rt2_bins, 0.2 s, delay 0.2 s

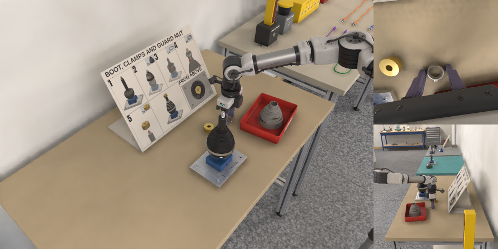R 769 -293 852, 0 0 -100, -36 -93 0, 45. Base. Camera 723 601 1674, 16 -70 -69, -98 -21 -2

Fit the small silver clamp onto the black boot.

0 128 128 130 128 128 128 197 128 128 128
